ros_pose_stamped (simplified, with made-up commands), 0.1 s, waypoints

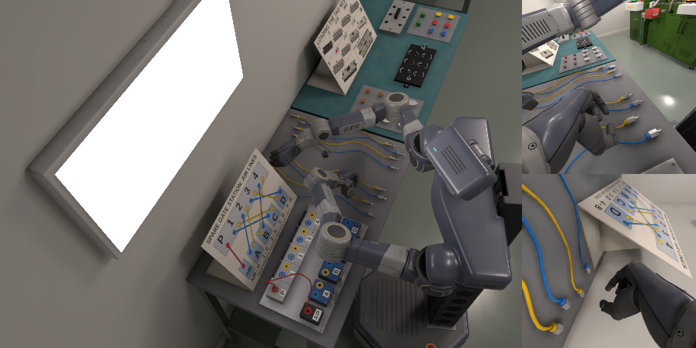R 636 -317 78, 75 -27 -60, 36 93 3, 9, tips 15 29 124, 16 64 125, 6 43 74, -10 41 66, -21 39 59. L 311 -198 67, -42 14 -90, 34 94 -2, 8, tips 17 -30 106, 18 -64 108, 7 -43 74, -10 -41 66, -21 -39 59. Base. Camera 369 759 1633, 16 -53 -83, -98 -14 -11
right_pose: {position: {x: 0.6358, y: -0.3170, z: 0.0784}, orientation: {x: 0.171, y: 0.879, z: -0.068, w: 0.441}}
right_gripper: {position: 0.0092}
right_thumb: {thumb_x: 0.0149, thumb_y: 0.0294, thumb_z: 0.1242}
right_index: {index_x: 0.0157, index_y: 0.0638, index_z: 0.1251}
right_middle: {middle_x: 0.0058, middle_y: 0.0433, middle_z: 0.0743}
right_ring: {ring_x: -0.0101, ring_y: 0.0405, ring_z: 0.0656}
right_little: {little_x: -0.0211, little_y: 0.0388, little_z: 0.0592}
left_pose: {position: {x: 0.3105, y: -0.1975, z: 0.0667}, orientation: {x: -0.168, y: -0.959, z: -0.032, w: 0.226}}
left_gripper: {position: 0.0085}
left_thumb: {thumb_x: 0.0173, thumb_y: -0.0302, thumb_z: 0.1062}
left_index: {index_x: 0.0176, index_y: -0.0640, index_z: 0.1078}
left_middle: {middle_x: 0.0066, middle_y: -0.0433, middle_z: 0.0744}
left_ring: {ring_x: -0.0098, ring_y: -0.0406, ring_z: 0.0660}
left_little: {little_x: -0.0214, little_y: -0.0393, little_z: 0.0593}
base: {forward: 0.0000, left: 0.0000, turn_left: 0.000}

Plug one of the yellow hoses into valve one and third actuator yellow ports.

right_pose: {position: {x: 0.6472, y: -0.3215, z: 0.0529}, orientation: {x: 0.158, y: 0.873, z: -0.073, w: 0.455}}
right_gripper: {position: 0.0096}
right_thumb: {thumb_x: 0.0151, thumb_y: 0.0294, thumb_z: 0.1241}
right_index: {index_x: 0.0148, index_y: 0.0640, index_z: 0.1251}
right_middle: {middle_x: 0.0057, middle_y: 0.0432, middle_z: 0.0742}
right_ring: {ring_x: -0.0103, ring_y: 0.0407, ring_z: 0.0654}
right_little: {little_x: -0.0207, little_y: 0.0388, little_z: 0.0592}
left_pose: {position: {x: 0.3076, y: -0.2060, z: 0.0374}, orientation: {x: -0.158, y: -0.957, z: -0.037, w: 0.240}}
left_thumb: {thumb_x: 0.0173, thumb_y: -0.0306, thumb_z: 0.1064}
left_index: {index_x: 0.0176, index_y: -0.0635, index_z: 0.1080}
left_middle: {middle_x: 0.0065, middle_y: -0.0436, middle_z: 0.0746}
left_ring: {ring_x: -0.0098, ring_y: -0.0406, ring_z: 0.0662}
left_little: {little_x: -0.0208, little_y: -0.0392, little_z: 0.0589}
base: {forward: -0.0003, left: -0.0001, turn_left: 0.000}
